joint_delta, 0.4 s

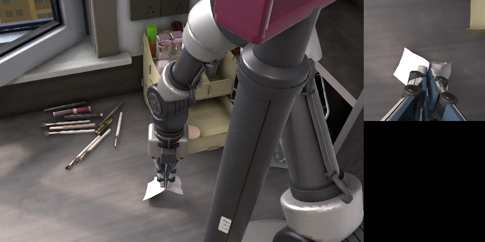R joints -61 31 125 0 24 35, 215 333 91, 0 0 -100, 44 -90 0, 3. Torso joints 14. Camera -296 117 845, 66 24 -71, 41 -91 7

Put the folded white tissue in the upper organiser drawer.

R561394445501664370503
